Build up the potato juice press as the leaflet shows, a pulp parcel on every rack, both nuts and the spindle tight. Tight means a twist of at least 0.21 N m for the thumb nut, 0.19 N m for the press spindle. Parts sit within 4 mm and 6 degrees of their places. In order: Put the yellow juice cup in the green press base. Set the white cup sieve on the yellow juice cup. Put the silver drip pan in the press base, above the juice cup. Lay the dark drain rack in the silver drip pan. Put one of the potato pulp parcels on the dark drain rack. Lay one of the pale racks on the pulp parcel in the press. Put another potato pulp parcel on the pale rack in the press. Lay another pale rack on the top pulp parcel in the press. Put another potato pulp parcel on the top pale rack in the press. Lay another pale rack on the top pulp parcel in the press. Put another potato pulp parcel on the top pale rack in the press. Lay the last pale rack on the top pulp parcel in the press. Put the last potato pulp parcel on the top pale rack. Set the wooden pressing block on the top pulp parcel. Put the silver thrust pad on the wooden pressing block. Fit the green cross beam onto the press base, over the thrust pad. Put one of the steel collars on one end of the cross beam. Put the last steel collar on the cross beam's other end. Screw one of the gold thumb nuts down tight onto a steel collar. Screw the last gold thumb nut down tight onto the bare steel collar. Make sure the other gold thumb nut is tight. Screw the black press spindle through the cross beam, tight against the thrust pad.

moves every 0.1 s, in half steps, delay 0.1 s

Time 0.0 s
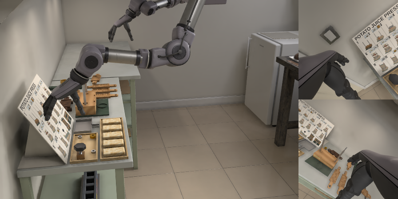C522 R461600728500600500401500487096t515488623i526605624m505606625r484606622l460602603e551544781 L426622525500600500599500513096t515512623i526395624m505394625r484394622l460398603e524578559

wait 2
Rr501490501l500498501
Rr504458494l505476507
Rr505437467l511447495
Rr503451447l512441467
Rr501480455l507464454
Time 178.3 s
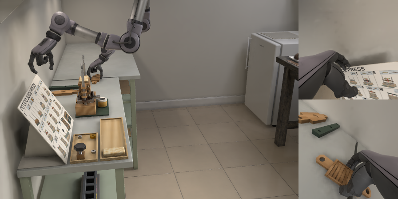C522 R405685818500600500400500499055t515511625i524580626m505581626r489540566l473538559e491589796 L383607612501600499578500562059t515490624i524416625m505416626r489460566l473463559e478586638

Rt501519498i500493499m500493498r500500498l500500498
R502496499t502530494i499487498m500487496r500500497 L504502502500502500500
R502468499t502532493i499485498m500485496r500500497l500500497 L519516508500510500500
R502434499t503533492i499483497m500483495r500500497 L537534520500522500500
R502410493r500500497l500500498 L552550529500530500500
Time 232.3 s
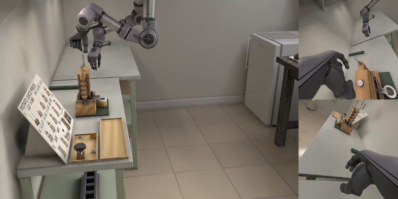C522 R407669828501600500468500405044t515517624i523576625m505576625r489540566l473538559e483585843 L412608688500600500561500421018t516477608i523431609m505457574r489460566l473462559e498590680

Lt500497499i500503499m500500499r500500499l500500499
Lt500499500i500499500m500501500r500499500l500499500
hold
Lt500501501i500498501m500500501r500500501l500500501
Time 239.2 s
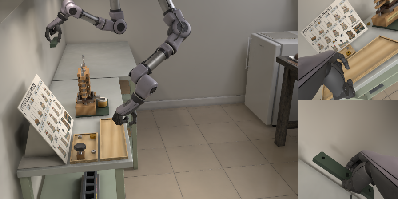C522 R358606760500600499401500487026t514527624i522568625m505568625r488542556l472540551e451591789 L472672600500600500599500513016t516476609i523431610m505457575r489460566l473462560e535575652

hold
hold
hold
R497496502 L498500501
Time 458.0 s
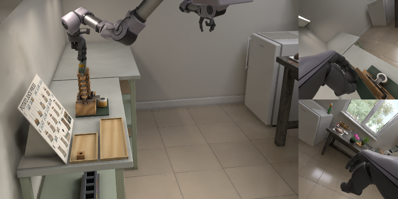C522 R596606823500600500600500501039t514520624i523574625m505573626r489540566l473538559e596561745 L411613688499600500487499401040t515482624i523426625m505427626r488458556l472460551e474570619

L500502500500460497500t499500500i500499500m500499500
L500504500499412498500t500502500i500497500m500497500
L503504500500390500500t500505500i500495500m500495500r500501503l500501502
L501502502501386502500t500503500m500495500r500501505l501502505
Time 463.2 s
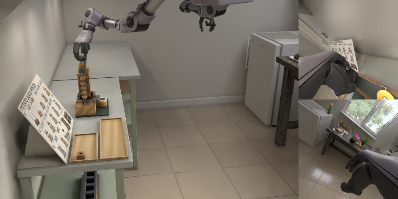C522 R596606823500600500600500501039t514520624i523574625m505573626r489540566l473538559e596561745 L411613688500600500545500590037t515480624i523427625m505428625r489460565l473462558e487565660

L499500498500506500500t502469491i499516496m500515495r500500497
L497500500502544499500t502470491m500514495r500500497l500500498
L497502500502586499500t503471492i499514497m500513496r500500497l500500498
L500502500500608500500t504474493i499512497m500512496r500500497l500500498
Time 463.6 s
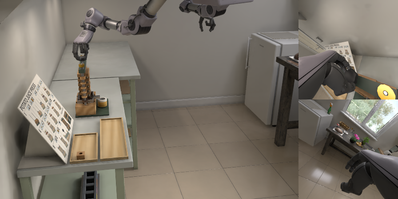C522 R596606823500600500600500501039t514520624i523574625m505573626r489540566l473538559e596561745 L411613688500600500562500579036t513479624i523428625m505428625r489460561l473462556e489568658

L500500500500616500500t504476494i499511498m500511497r500499497l500499498
L500500500501614502500t503478495i499510498m500510497l500499498
L500500500501616502500t502479495i499509498m500509497r500499498l500499498
L498500501501616502500t502480496m500508498r500499498l500499498
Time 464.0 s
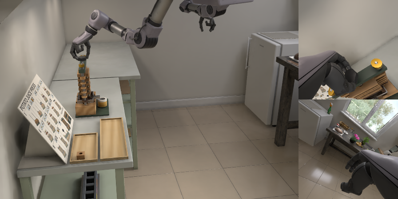C522 R596606823500600500600500501039t514520624i523574625m505573626r489540566l473538559e596561745 L411613688500600499600500508037t515480624i523428625m505428625r488459557l473461553e496580641

L498500501502612499500t501481496r500499499
L498500501502614499500r500498499l500499499
L501500502502612499500t501480495
L501500502503614500500
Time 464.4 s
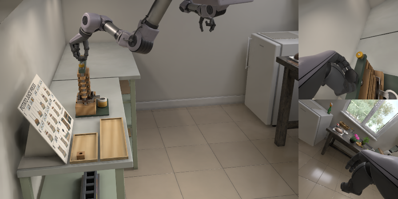C522 R596606823500600500600500501039t514520624i523574625m505573626r489540566l473538559e596561745 L411614688500600498575499433037t514480624i523428625m505429625r488457556l472460551e490581622

L500500500503614498500t501484497i500506499m500506498
L500498500502614496500t501495500i500502500m500502500
L501498502503606498500t500501500i500499500m500501500
L501498502503570498500t500501500m500499500
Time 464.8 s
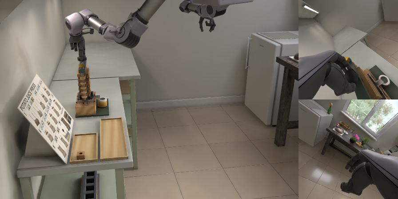C522 R596606823500600500600500501039t514520624i523574625m505573626r489540566l473538559e596561745 L411614688499600499503499400038t515481625i523427625m505428625r488457555l472460551e477572617

L501498502502520499500
L500502500499460498500t499500500i500499500m500498500
L500504500499412498500t500502500i500497500m500497500
L502504499502392499500t500504500i501495500m500495500r500502503l500501502
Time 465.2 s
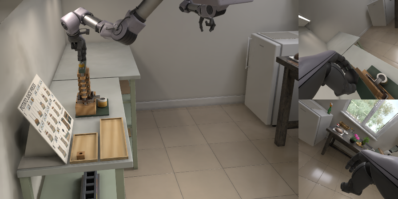C522 R596606823500600500600500501039t514520624i523574625m505573626r489540566l473538559e596561745 L411614688500600499503499400042t514483625i523426625m505426625r488457555l472460551e473570619

L501502502503386500500t501503500i500495500r500503506l500501504
L500500503501386502500i500498500m500497500r500503506l500501504
L500498503500386503500r500501506l500501505
L500500500498386501500t500499500r500500505l500501504
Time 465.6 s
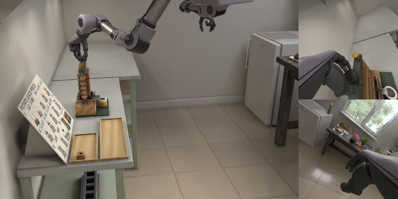C522 R596606823500600500600500501039t514520624i523574625m505573626r489540566l473538559e596561745 L411614688501600500574500433049t515486625i523421625m505421625r489460562l473461555e487580618

L500500500498386501500l500501503
L498500501498386501500l500501502
L500500503498384501500
L501500502498384501500
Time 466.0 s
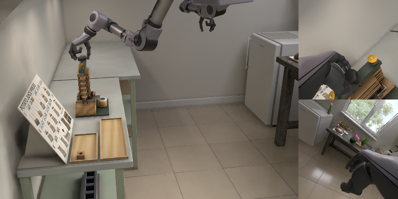C522 R596606823500600500600500501039t514520624i523574625m505573626r489540566l473538559e596561745 L411614688501600501600499509049t515485625i523421625m505421625r489460566l473463559e496582635

L500498500497386500500t500498500i500501500m500502500
L500498500497384500500t500495500i500505500m500505500
L501496502497392500500t500495500m500505500
L503496500496432501500t500499500i500504500m500505500
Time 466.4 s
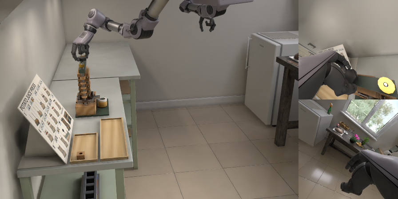C522 R596606823500600500600500501039t514520624i523574625m505573626r489540566l473538559e596561745 L411614688500600501562499579043t515483625i523424625m505425625r489460566l473463559e491572654

L500498500497480500500t500501500i500504500m500505500
L500502500500540500500t501493499i500502500m500503499
L500502500500586500500t502480496i499507499m500508497r500500498l500499498
L502502499500610500500t503470491i499513497m500513495r500500497l500500497
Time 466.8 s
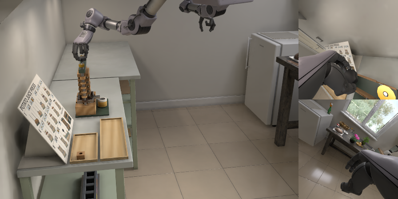C522 R596606823500600500600500501039t514520624i523574625m505573626r489540566l473538559e596561745 L411614688500600500562500578039t515482625i523427625m505427625r489460566l473463559e489568658

L500500500500614500500t502469491i499515497m500514495r500500497
L500500500500614500500t502469491i499516496m500516495r500500497l500500498
L497500500501612502500t502471491m500515495r500500497l500500498
L497500500501614502500t502473492i499514496m500514495r500500497l500500498
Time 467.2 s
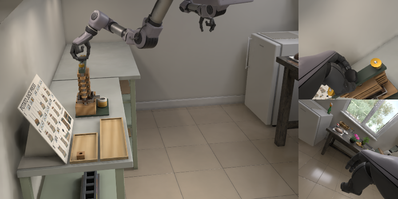C522 R596606823500600500600500501039t514520624i523574625m505573626r489540566l473538559e596561745 L411614688500600499600500510036t515479624i523428625m505428625r489460562l473462556e496581641

L500498500501616502500t502475493i499512497m500512496r500499497l500500498
L500498500502614499500t501477494i499511498m500511497r500499497l500499498
L500498500502614499500t501478495i499510498l500499498
L498498501502616499500m500511497r500499498l500499498
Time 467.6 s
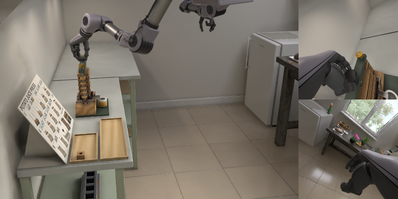C522 R596606823500600500600500501039t514520624i523574625m505573626r489540566l473538559e596561745 L411614688500600499575499434037t515480624i523428625m505428625r488459558l473462553e491582622

L498498501502614499500t501484497i499508499m500508498
L500498500502614499500t500494499i500502499m500503499r500500501l500500501
L500498500503606498500t500499500i500499500m500499500
L498496501503568498500t500500499i500499500
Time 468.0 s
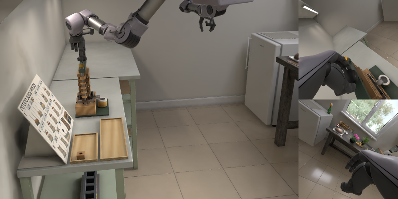C522 R596606823500600500600500501039t514520624i523574625m505573626r489540566l473538559e596561745 L411614688499600499503499400039t515481624i523427625m505428625r488458557l473461553e477573617

L498496501502518499500t500500499i500499500m500499500
L500500500500460500500t499500500i500499500m500499500
L500504500499414498500t500502500i500497500m500497500
L503504500502390499500t500504500i500495500m500495500r500501502l500501502
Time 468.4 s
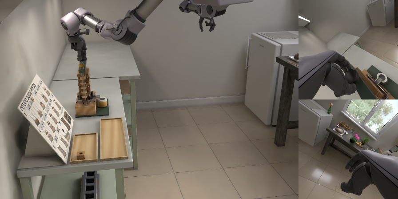C522 R596606823500600500600500501039t514520624i523574625m505573626r489540566l473538559e596561745 L411614688499600499503499400042t514483624i523426625m505426625r488458558l473461553e474570619

L501502502503386500500r500501505l500501504
L500500500501386502500t500501500i500498500r500501506l500501504
L498500501500386500500m500499500r500501505l500500503
L498500501500384500500l500500502
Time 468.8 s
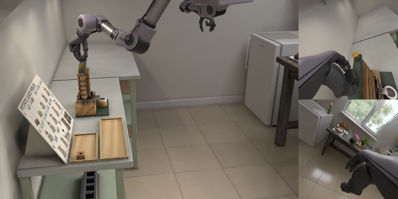C522 R596606823500600500600500501039t514520624i523574625m505573626r489540566l473538559e596561745 L411614688500600500574500433049t515486624i523421625m505422625r489460563l473463557e487580618

L500500500498384501500r500500502
L501500502497386502500l500500501
L501500502497384502500
L500498503498386501500
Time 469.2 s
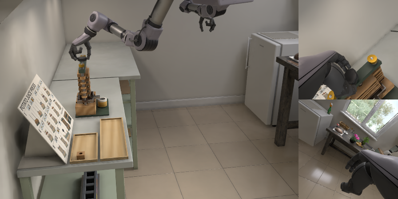C522 R596606823500600500600500501039t514520624i523574625m505573626r489540566l473538559e596561745 L411614688500600501600499508049t515486624i523421625m505421625r489460566l473463559e496582635

L500498500497384500500t500498500i500501500m500502500
L500498500497384500500t500495500i500505500m500505500
L500498500497394500500m500505500
L503498500497432500500t500496500i500504500m500505500
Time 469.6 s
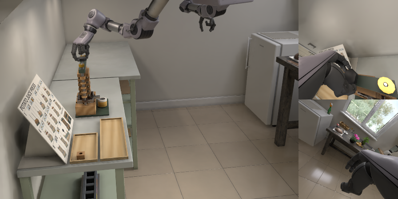C522 R596606823500600500600500501039t514520624i523574625m505573626r489540566l473538559e596561745 L411614688500600501562499578043t514483624i523424625m505425625r489460566l473463559e492572654

L502496499497472500500t501501500i500504500m500505500
Lt501500500i500500501m500501499
Lt501487498i500505499m500505498r500500499l500500499
Lt502474495i499510498m500509497r500500497l500500497
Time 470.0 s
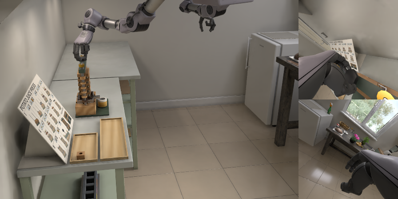C522 R596606823500600500600500501039t514520624i523574625m505573626r489540566l473538559e596561745 L411614688500600500544500590041t515483624i523426626m505428625r489460566l473463559e487565660

Lt503468491i499515496m500513495
L500500500500508500500t503470491r500500497l500500498
L497502500500546500500t503470491i499517496m500515495r500500497l500500498
L497502500500586500500t502471492i499516496m500514496l500500498
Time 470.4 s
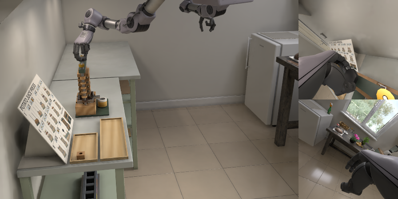C522 R596606823500600500600500501039t514520624i523574625m505573626r489540566l473538559e596561745 L411614688500600500549500587036t514479624i523427625m505428625r489460562l473463556e487565660

L497500500501610502500t503473492i499515496r500500497l500500498
L498500501501614502500t503475493i499513497m500512497l500499498
L500500500500614500500t503478495i499511498m500510498r500499497l500499498
L498500501500614500500t503480495i499510498l500499498
